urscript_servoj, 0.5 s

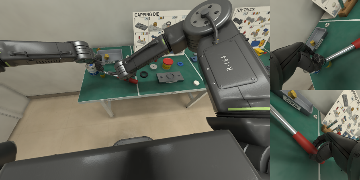R joints 109 8 -128 104 65 -70 125, 514 -21 30, 0 0 -100, 93 -35 0, 23, tips 13 21 104, 20 57 105, 6 57 105, -9 36 47, -18 35 42. L joints 111 39 -121 107 58 -55 67, 576 153 98, 7 14 -99, -98 21 -4, 17, tips 12 -20 104, 12 -60 105, 6 -38 52, -9 -36 47, -18 -35 43. Torso joints 586. Base. Camera 123 -8 493, 54 -7 -84, -13 -99 0
servoj([1.8984, 0.1438, -2.2273, 1.8097, 1.1272, -1.2143, 2.1776]) # right
rq_move(182) # right
set_thumb([0.013, 0.021, 0.104]) # right
set_index([0.020, 0.057, 0.105]) # right
set_middle([0.006, 0.057, 0.105]) # right
set_ring([-0.009, 0.036, 0.047]) # right
set_little([-0.018, 0.035, 0.042]) # right
servoj([1.9294, 0.6886, -2.1104, 1.8665, 1.0067, -0.9594, 1.1763]) # left
rq_move(202) # left
set_thumb([0.012, -0.020, 0.104]) # left
set_index([0.012, -0.060, 0.105]) # left
set_middle([0.006, -0.038, 0.052]) # left
set_ring([-0.009, -0.036, 0.047]) # left
set_little([-0.018, -0.035, 0.043]) # left
set_torso([0.586])
set_base([0.000, 0.000, 0.0000])

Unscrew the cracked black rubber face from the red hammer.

servoj([1.8943, 0.1403, -2.2291, 1.8073, 1.1229, -1.2138, 2.1823]) # right
rq_move(230) # right
set_thumb([0.016, 0.038, 0.099]) # right
set_index([0.019, 0.049, 0.103]) # right
set_middle([0.005, 0.048, 0.102]) # right
set_ring([-0.009, 0.036, 0.046]) # right
servoj([1.9292, 0.6844, -2.1088, 1.8631, 1.0141, -0.9622, 1.1721]) # left
rq_move(196) # left
set_thumb([0.012, -0.018, 0.104]) # left
set_index([0.012, -0.062, 0.105]) # left
set_base([0.000, 0.000, 0.0001])
